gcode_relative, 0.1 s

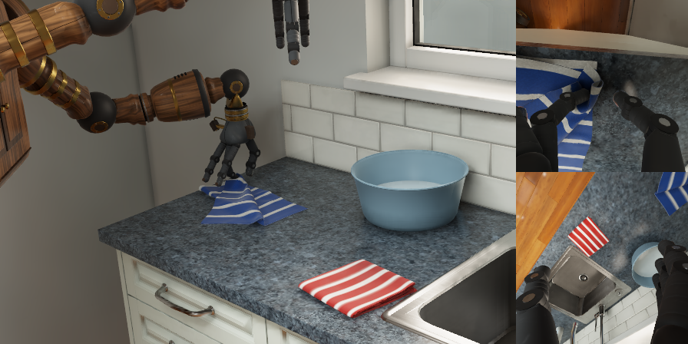R 686 31 445, 0 0 -100, 0 100 0, 126, tips 0 -75 145, 23 74 147, 0 74 147, -23 74 147. L 537 564 26, 0 0 -100, 71 71 0, 28, tips 0 23 145, 23 -102 130, 0 -23 147, -23 -98 132. Camera 680 -1375 718, -5 94 -34, 100 3 -8

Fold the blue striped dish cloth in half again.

T1 G91 G1 X1.0 Y-1.4 Z0.0 A0.0 B0.0 C-0.1 S126.1
T2 G91 G1 X3.3 Y1.6 Z-0.2 A0.0 B0.0 C-0.1 S30.3
